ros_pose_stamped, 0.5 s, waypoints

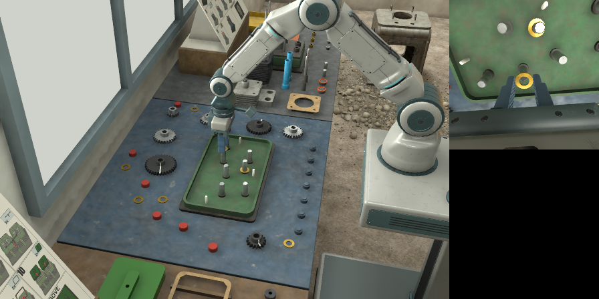R 594 -15 70, 0 0 -100, 0 100 0, 28. Base. Camera 281 1265 1039, 19 -78 -60, -97 -24 1
pose: {position: {x: 0.5942, y: -0.0152, z: 0.0696}, orientation: {x: 0.001, y: -1.000, z: -0.001, w: 0.001}}
gripper: {position: 0.0279}
base: {forward: 0.0000, left: 0.0000, turn_left: 0.000}

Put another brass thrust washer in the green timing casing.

pose: {position: {x: 0.5943, y: -0.0174, z: 0.0655}, orientation: {x: 0.000, y: -1.000, z: 0.000, w: 0.000}}
gripper: {position: 0.0229}
base: {forward: 0.0001, left: 0.0000, turn_left: 0.000}
